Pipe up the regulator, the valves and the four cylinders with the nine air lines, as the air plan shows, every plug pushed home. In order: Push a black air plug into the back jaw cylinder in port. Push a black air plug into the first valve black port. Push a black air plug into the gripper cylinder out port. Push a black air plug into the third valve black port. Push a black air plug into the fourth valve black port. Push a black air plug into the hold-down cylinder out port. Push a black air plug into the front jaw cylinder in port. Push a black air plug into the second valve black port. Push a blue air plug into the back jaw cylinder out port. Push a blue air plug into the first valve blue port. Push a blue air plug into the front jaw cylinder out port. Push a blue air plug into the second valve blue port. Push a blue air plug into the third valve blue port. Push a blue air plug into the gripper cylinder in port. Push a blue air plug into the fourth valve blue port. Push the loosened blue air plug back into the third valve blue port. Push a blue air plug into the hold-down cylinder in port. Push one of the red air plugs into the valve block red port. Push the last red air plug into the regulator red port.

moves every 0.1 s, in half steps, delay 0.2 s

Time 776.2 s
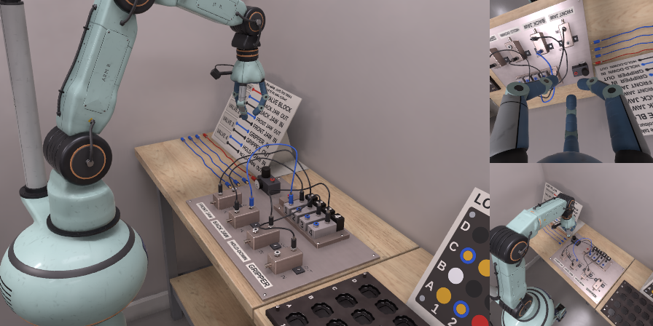C526 R501613575500600500534500594033t500463647i516509647m484509647e436524524

hold
hold
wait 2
R491502513500494500500
R483504526498490500500
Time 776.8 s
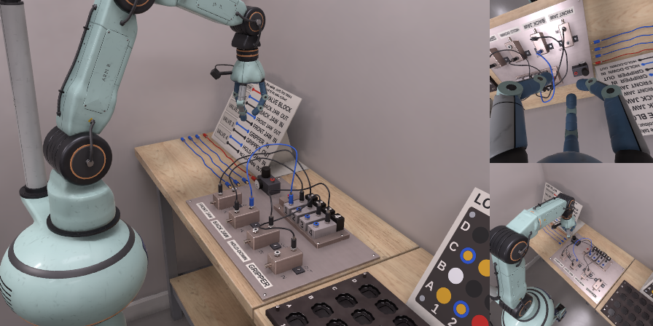C526 R501613575500600500534500594035t500459647i515509647m485509646e436524524

R476508537498486500500
R471514544498482502500
R469518550496480502500
R470522552496478500500
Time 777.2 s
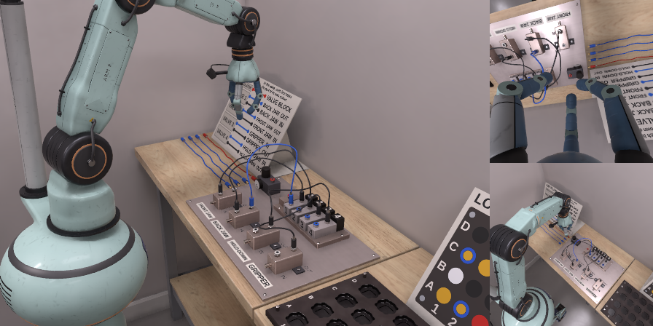C526 R496615582500600499524501597035t500459647i515509647m485509646e436525527

R469526550498476500500
R469530544498476500500
R472534541496474500500
R476540537496474500500
